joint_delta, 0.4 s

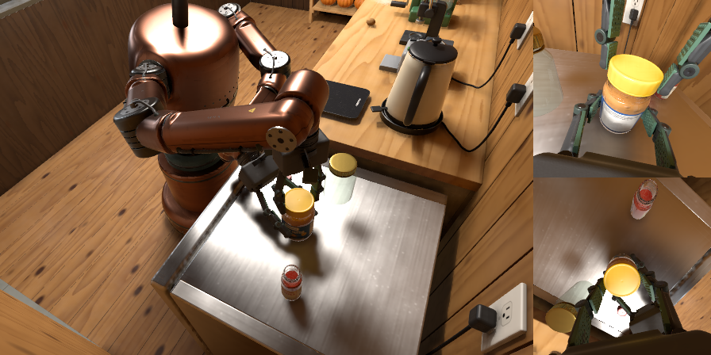R joints 112 73 -74 53 -83 109 -134, 716 -426 125, 0 0 -100, -64 -77 0, 71. L joints 110 -9 -79 59 24 -68 -93, 717 -426 40, 84 -35 -42, -39 -92 0, 75. Torso joints 167. Camera 876 -834 704, -33 57 -76, 89 46 -5

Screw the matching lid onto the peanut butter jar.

R493504501511502494506488 L500501501501501500499490
